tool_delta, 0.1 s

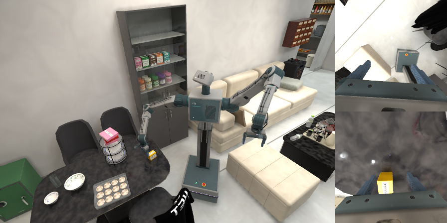R -335 1312 1234, 0 100 0, -70 0 71, 82. L 537 897 880, 0 100 0, -96 0 29, 110. Camera 2162, -4 55 83, 100 8 0

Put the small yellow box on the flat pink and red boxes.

R451481495500500504519 L500500500500500500500
